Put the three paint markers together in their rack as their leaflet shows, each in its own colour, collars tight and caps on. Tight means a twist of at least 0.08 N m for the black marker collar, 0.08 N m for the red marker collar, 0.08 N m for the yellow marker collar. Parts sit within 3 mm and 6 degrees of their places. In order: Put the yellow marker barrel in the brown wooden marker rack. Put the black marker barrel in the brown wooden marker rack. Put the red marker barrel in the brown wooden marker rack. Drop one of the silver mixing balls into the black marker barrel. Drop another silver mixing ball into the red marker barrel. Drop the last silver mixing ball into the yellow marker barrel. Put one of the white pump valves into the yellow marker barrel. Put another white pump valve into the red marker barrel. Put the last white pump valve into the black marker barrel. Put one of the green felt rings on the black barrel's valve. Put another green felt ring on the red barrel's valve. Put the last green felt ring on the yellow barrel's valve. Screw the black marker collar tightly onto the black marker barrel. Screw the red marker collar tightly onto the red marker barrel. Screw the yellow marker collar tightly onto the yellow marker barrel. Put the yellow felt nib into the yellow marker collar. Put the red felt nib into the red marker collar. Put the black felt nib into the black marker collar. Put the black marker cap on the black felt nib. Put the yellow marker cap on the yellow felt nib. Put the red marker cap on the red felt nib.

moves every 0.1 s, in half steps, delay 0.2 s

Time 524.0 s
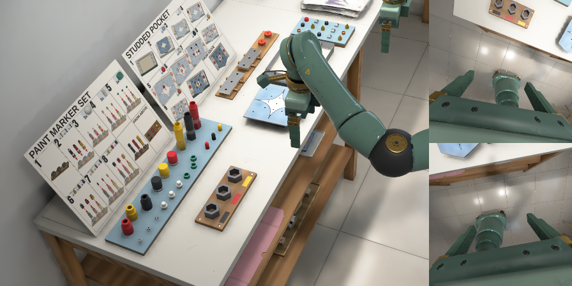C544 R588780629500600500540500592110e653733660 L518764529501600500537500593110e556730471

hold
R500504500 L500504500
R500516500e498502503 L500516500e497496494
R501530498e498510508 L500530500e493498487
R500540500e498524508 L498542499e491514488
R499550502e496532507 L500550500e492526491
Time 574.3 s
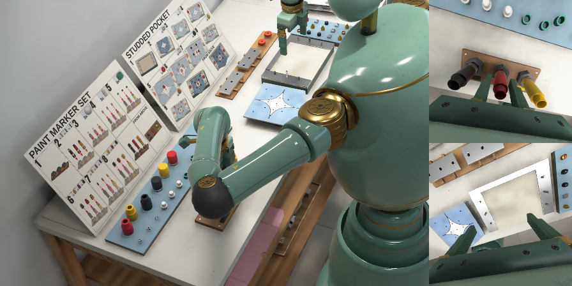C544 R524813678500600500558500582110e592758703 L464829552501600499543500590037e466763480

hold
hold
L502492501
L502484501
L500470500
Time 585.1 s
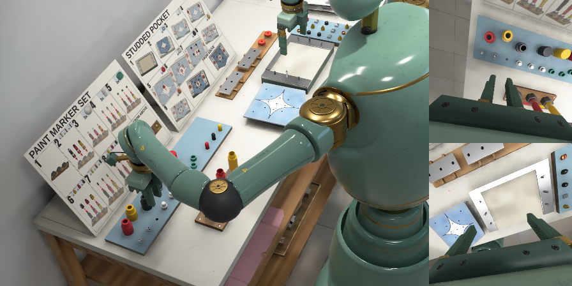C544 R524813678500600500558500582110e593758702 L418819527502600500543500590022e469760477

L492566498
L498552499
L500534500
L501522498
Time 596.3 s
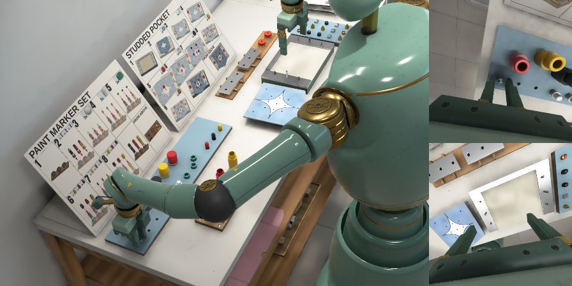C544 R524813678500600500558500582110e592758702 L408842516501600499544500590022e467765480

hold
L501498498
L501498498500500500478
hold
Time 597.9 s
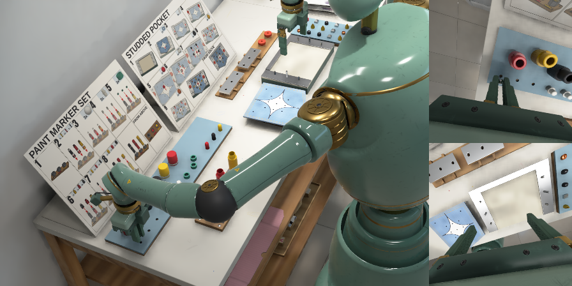C544 R524813678500600500558500582110e592758702 L408835516501600499544500590010e468763478

L513420510
L529432521
L545446535
L555466545
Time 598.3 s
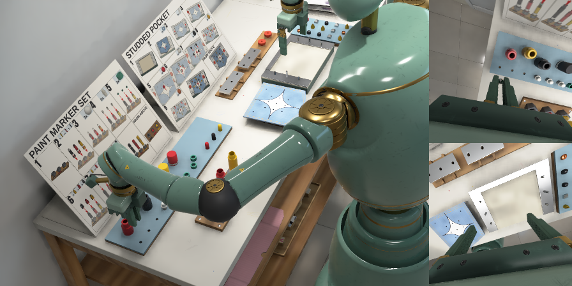C544 R524813678500600500558499582110e592758702 L410818517500600500543500590010e470760475

L564484550
L569496553
L570500556
L570500556
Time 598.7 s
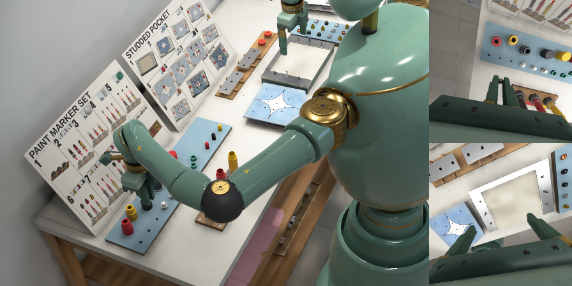C544 R524813678500600500558500582110e592758702 L422812527500600499543501590010e472759473

L570500558
L570500558
L569500557e483492518
L568502555
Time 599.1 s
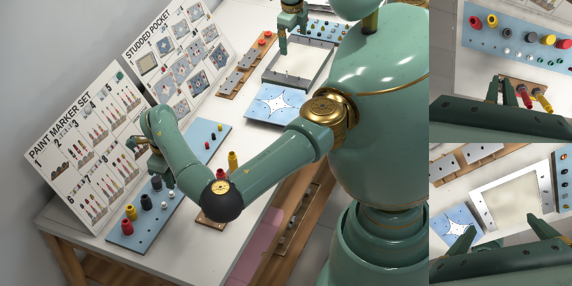C544 R524813678500600500558499582110e592758702 L437812539500600499543501590010e470759475

L568500555
L570500556
L567500556
L565500555
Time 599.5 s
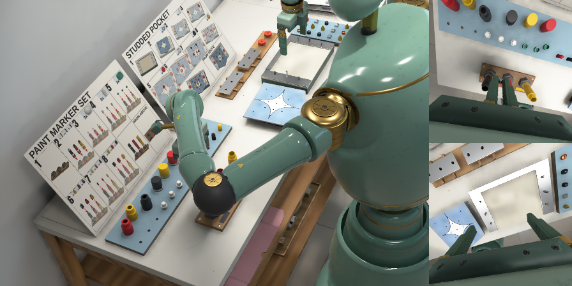C544 R524813678500600500558499582110e592758703 L452812551500600499543501590010e465758481

L564500553
L558504547
L546510537
L528518523
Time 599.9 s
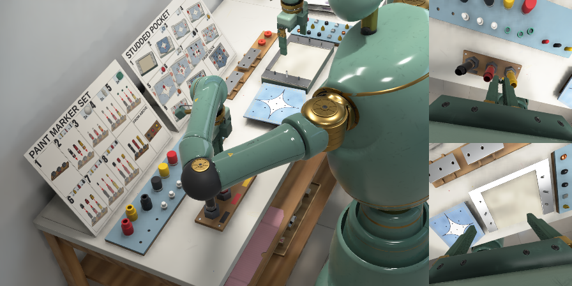C544 R524813678500600500558499582110e592758702 L466812563500600499543501590010e459756493

L515524511
L505520503
L503514499
L501506498
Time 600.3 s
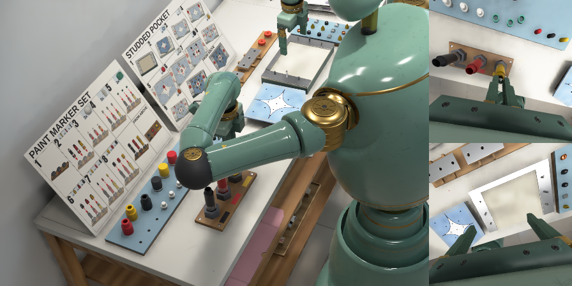C544 R524813678500600500558499582110e592758703 L472816568501600499543501590010e457758497

hold
hold
hold
hold
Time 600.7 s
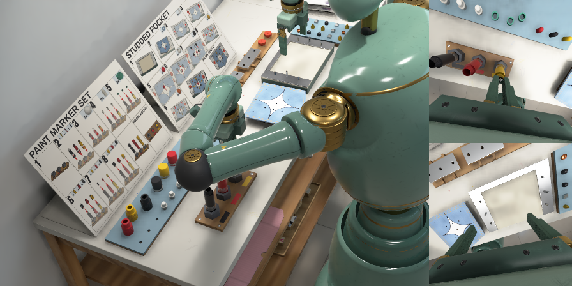C544 R524813678500600500558500582110e592758703 L472818568500600499543500590010e457759497

hold
hold
hold
L501500498
L499502497
hold
L501502498
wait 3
L501500498500500500514
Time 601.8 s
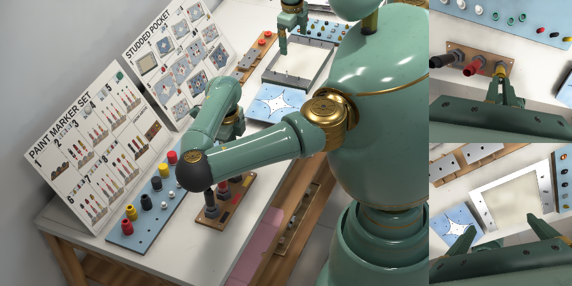C544 R524813678500600500558500582110e592758703 L472818567500600499543500590010e457759497

L501500498500500500512
hold
hold
hold
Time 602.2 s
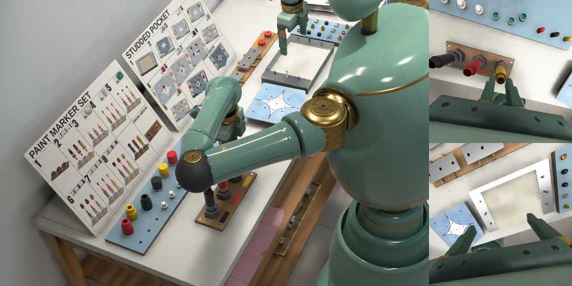C544 R524813678500600500558500582110e592758703 L472818567500600499543500590022e457759496

hold
hold
hold
L500492500
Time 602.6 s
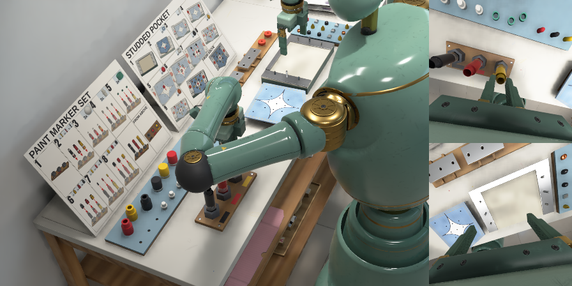C544 R524813678500600500558500582110e592758703 L472818567500600499543500590022e457759496

L498486499
L488482498
L474482497
L456488493
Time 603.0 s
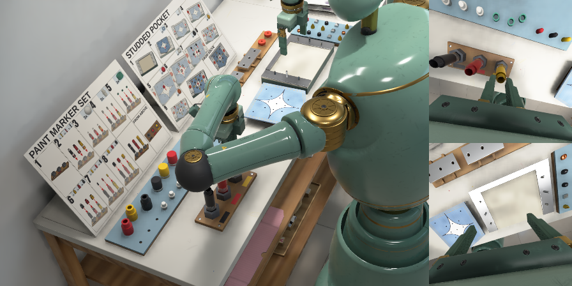C544 R524813678500600500558500582110e592758703 L471816567500600499544500590022e457758496

L439496491
L425500490
L416500489
L413502487
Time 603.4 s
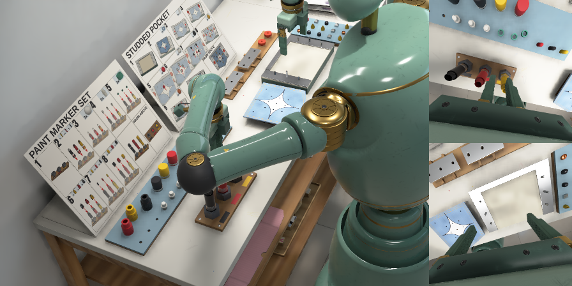C544 R524813678500600500558500582110e592758703 L458814566501600499544500590022e459758493

L416508487
L422526488
L431546491
L457558494
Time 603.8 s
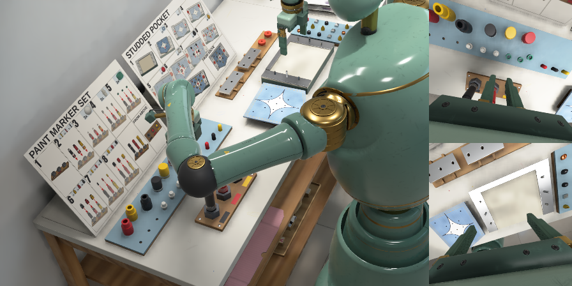C544 R524813678500600500558500582110e592758703 L439817563501600499544500590022e458760493

L479562497
L493556501
L500544500
L503530499
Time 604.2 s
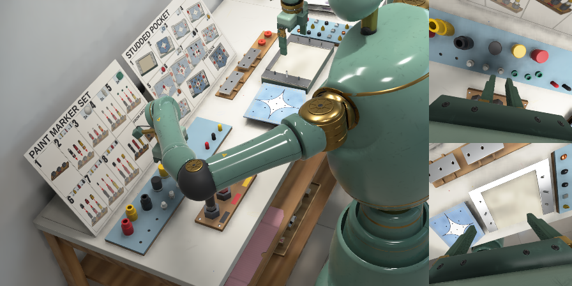C544 R524813678500600500558500582110e592758703 L432830562501600499543500590022e458765495

L503518499
hold
L500502500
hold
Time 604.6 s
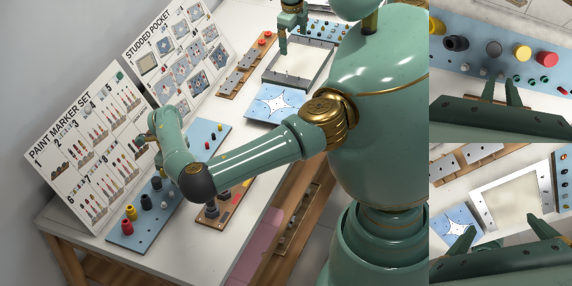C544 R524813678500600500558500582110e592758703 L433835562501600499543500590022e458767495

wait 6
L500502500
L500508500
L500516500
L500520500
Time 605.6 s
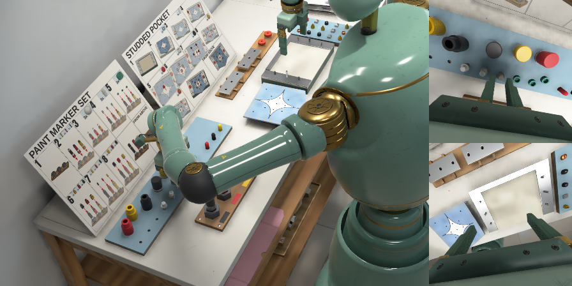C544 R524813678500600500558500582110e592758703 L432835562500600499543500590022e458768496

L500516500
L502510501
L502504501
hold
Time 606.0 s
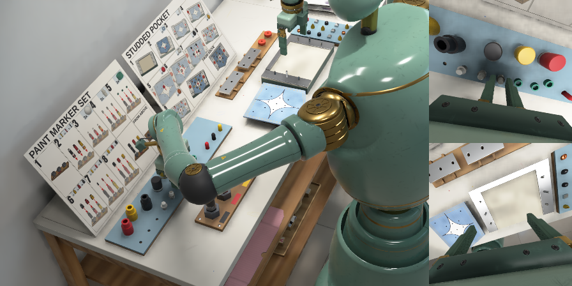C544 R524813678500600500558500582110e592758703 L432839562501600499543500590022e458769496

hold
L500500500500500500478
hold
hold
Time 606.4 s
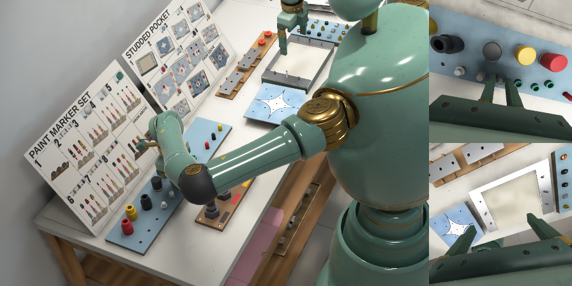C544 R524813678500600500558500582110e592758703 L432840563501600499543500590021e458769496

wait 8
L501492498
L503484499
L502472501
L500460500
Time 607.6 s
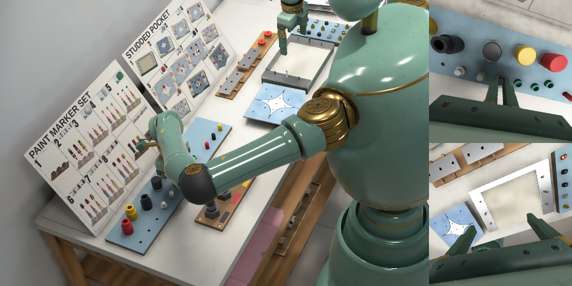C544 R524813678500600500558500582110e592758703 L432839562500600499543500590011e458769496

L500446500
L503434499
L503426499
L506420501
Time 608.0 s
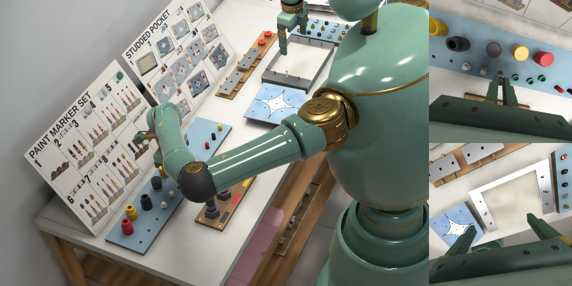C544 R524813678500600500558500582110e592758703 L432829563500600500544500590011e458764495

L521422503
L539434504
L561452507
L575472510
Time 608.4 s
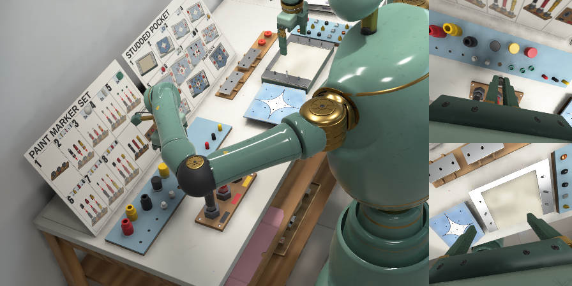C544 R524813678500600500558500582110e592758703 L436812563500600500543500590011e458758494

L582488510
L584496511
L584500511
L582502510
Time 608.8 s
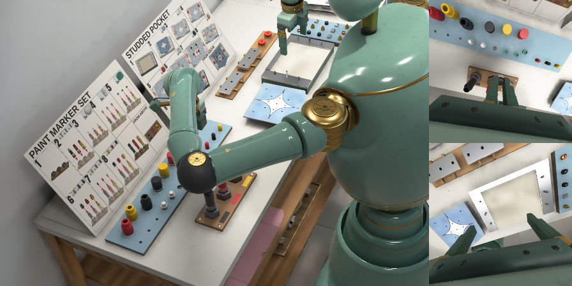C544 R524813678500600500558500582110e592758703 L452807565500600499543501590011e459756493

L571502508
L559506506
L539516504
L521522503
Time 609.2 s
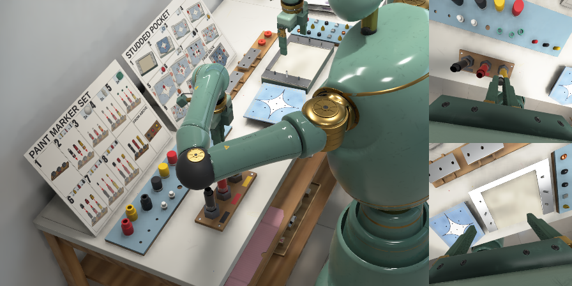C544 R524813678500600500558500582110e592758703 L468807567500600499543501590011e458754496

L508520502
L503514499
hold
hold
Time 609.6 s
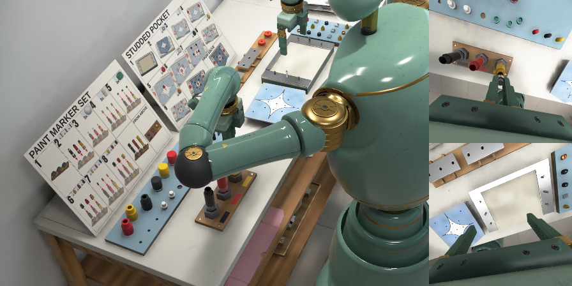C544 R524813678500600500558500582110e592758703 L472811567501600499543500590011e457756497

hold
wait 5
L500502500
L499504502
L500506500
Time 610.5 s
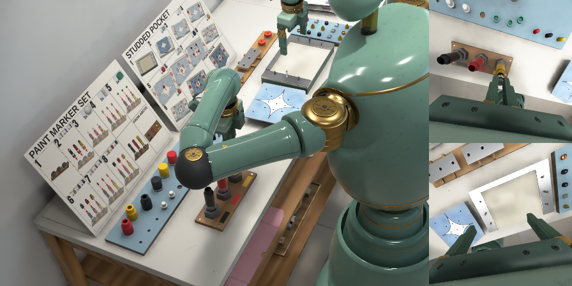C544 R524813678500600500558500582110e592758703 L472812567501600499543500590011e457757496

L500506500
L501506498
L503506499
L503506499
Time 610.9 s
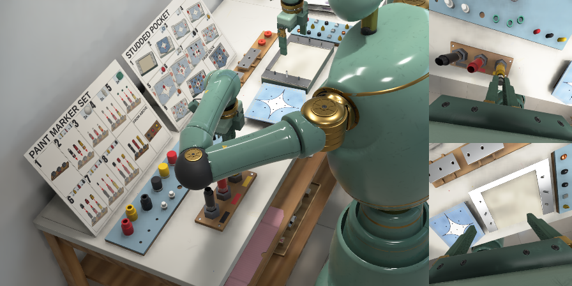C544 R524813678500600500558500582110e592758703 L472813568501600499543500590011e457757497

L501506498
L500506500
L500504500
L500502500
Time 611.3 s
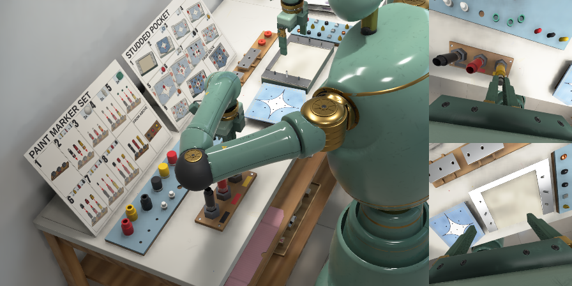C544 R524813678500600500558500582110e592758703 L472815567501600499543500590011e457758497

hold
hold
L501502498
L501504498
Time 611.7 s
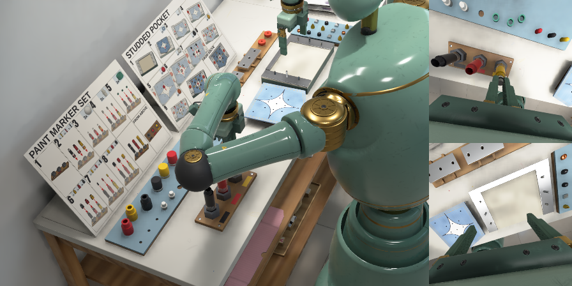C544 R524813678500600500558500582110e592758703 L472815567501600499543500590011e457758497

L500506500
L500508500
L502506501
L501504498
